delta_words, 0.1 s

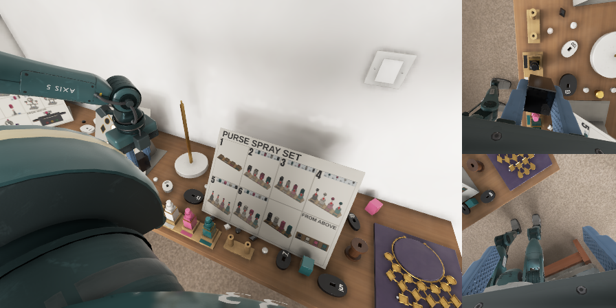R 410 209 10, 0 100 0, 74 0 -67, 110. L -251 426 448, -10 99 7, 63 1 77, 29. Base. Head 42 42. Camera 672, 0 67 74, 100 0 0

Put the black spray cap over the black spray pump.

R right 0 L left 2 down 44 near 4 ccw 7 close 29 B500500500 E500500
